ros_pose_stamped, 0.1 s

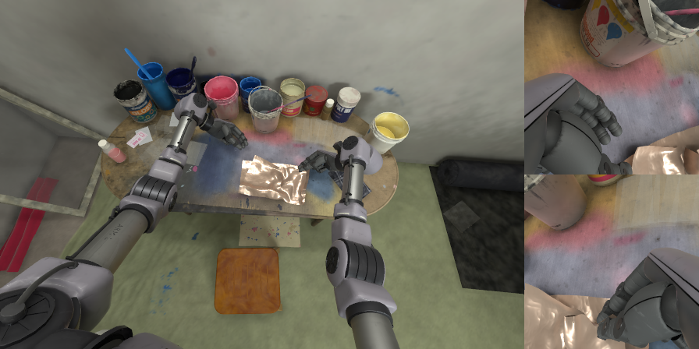R 593 40 559, -57 64 -52, 80 29 -53, 0, tips 14 41 126, 21 50 125, 5 50 126, -12 43 56, -28 40 51. L 584 282 568, -32 -87 -38, -77 0 64, 28, tips 15 -25 124, 22 -68 126, 5 -68 125, -11 -40 66, -27 -37 59. Base. Camera 215 26 1248, 38 18 -91, 42 -91 0
right_pose: {position: {x: 0.5934, y: 0.0397, z: 0.5586}, orientation: {x: -0.596, y: -0.637, z: -0.043, w: 0.487}}
right_gripper: {position: 0.0000}
right_thumb: {thumb_x: 0.0143, thumb_y: 0.0405, thumb_z: 0.1256}
right_index: {index_x: 0.0206, index_y: 0.0500, index_z: 0.1254}
right_middle: {middle_x: 0.0050, middle_y: 0.0501, middle_z: 0.1265}
right_ring: {ring_x: -0.0118, ring_y: 0.0431, ring_z: 0.0558}
right_little: {little_x: -0.0277, little_y: 0.0401, little_z: 0.0505}
left_pose: {position: {x: 0.5840, y: 0.2823, z: 0.5684}, orientation: {x: 0.695, y: -0.457, z: 0.125, w: 0.541}}
left_gripper: {position: 0.0282}
left_thumb: {thumb_x: 0.0152, thumb_y: -0.0248, thumb_z: 0.1245}
left_index: {index_x: 0.0224, index_y: -0.0682, index_z: 0.1258}
left_middle: {middle_x: 0.0050, middle_y: -0.0678, middle_z: 0.1254}
left_ring: {ring_x: -0.0113, ring_y: -0.0402, ring_z: 0.0663}
left_little: {little_x: -0.0270, little_y: -0.0372, little_z: 0.0593}
base: {forward: 0.0000, left: 0.0000, turn_left: 0.000}

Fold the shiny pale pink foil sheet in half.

right_pose: {position: {x: 0.5937, y: 0.0396, z: 0.5587}, orientation: {x: -0.596, y: -0.637, z: -0.044, w: 0.487}}
right_thumb: {thumb_x: 0.0163, thumb_y: 0.0552, thumb_z: 0.1208}
right_index: {index_x: 0.0195, index_y: 0.0420, index_z: 0.1222}
right_middle: {middle_x: 0.0050, middle_y: 0.0430, middle_z: 0.1224}
right_ring: {ring_x: -0.0117, ring_y: 0.0432, ring_z: 0.0558}
right_little: {little_x: -0.0273, little_y: 0.0393, little_z: 0.0512}
left_pose: {position: {x: 0.5863, y: 0.2747, z: 0.5605}, orientation: {x: 0.698, y: -0.448, z: 0.113, w: 0.546}}
left_gripper: {position: 0.0221}
left_thumb: {thumb_x: 0.0152, thumb_y: -0.0318, thumb_z: 0.1235}
left_index: {index_x: 0.0224, index_y: -0.0632, index_z: 0.1248}
left_middle: {middle_x: 0.0050, middle_y: -0.0658, middle_z: 0.1244}
left_ring: {ring_x: -0.0111, ring_y: -0.0402, ring_z: 0.0662}
base: {forward: 0.0001, left: 0.0002, turn_left: 0.000}
